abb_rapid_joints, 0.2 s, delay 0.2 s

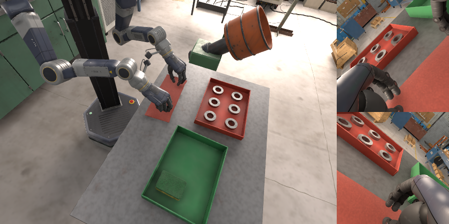R joints -21 43 -41 65 14 -52 18, 509 224 887, 15 15 -98, 69 69 21, 16, tips 15 31 124, 23 63 125, 7 63 126, -10 40 66, -21 39 59. L joints 14 -15 10 125 -3 -64 7, 377 352 885, 15 8 -99, -85 -49 -17, 17, tips 15 -31 124, 24 -62 125, 6 -63 125, -10 -40 66, -22 -39 60. Torso joints 611. Camera 924 19 1511, -50 28 -82, 40 92 7
T_ROB_R: MoveAbsJ [-21.4,42.8,-41.2,65.3,13.7,-51.6,17.6], vmax, fine, tool0;
T_ROB_R: g_MoveTo 16.5;
T_ROB_R: Set_thumb [15.1,31.1,124.4];
T_ROB_R: Set_index [23.4,62.5,124.9];
T_ROB_R: Set_middle [6.7,62.8,125.7];
T_ROB_R: Set_ring [-9.8,40.2,65.8];
T_ROB_R: Set_little [-21.2,39.3,59.3];
T_ROB_L: MoveAbsJ [14.3,-15.0,10.4,125.2,-2.5,-63.6,7.0], vmax, fine, tool0;
T_ROB_L: g_MoveTo 16.6;
T_ROB_L: Set_thumb [15.2,-30.8,124.3];
T_ROB_L: Set_index [23.8,-62.4,125.5];
T_ROB_L: Set_middle [6.3,-62.5,125.1];
T_ROB_L: Set_ring [-9.8,-40.3,66.0];
T_ROB_L: Set_little [-21.5,-39.0,59.8];
Set_torso [611.3];

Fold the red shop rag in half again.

T_ROB_R: MoveAbsJ [-21.9,42.0,-41.3,62.6,13.1,-48.5,17.6], vmax, fine, tool0;
T_ROB_R: g_MoveTo 16.7;
T_ROB_R: Set_thumb [14.6,30.5,124.8];
T_ROB_R: Set_index [23.3,63.2,124.8];
T_ROB_R: Set_middle [6.7,62.8,125.6];
T_ROB_R: Set_ring [-9.8,40.2,65.7];
T_ROB_R: Set_little [-20.9,39.3,59.3];
T_ROB_L: MoveAbsJ [14.3,-16.6,10.0,122.2,-2.9,-59.2,7.8], vmax, fine, tool0;
T_ROB_L: g_MoveTo 17.1;
T_ROB_L: Set_thumb [15.5,-30.5,124.2];
T_ROB_L: Set_index [23.2,-62.8,125.5];
T_ROB_L: Set_middle [6.0,-62.9,125.0];
T_ROB_L: Set_ring [-9.8,-40.4,66.0];
T_ROB_L: Set_little [-21.3,-39.0,59.9];
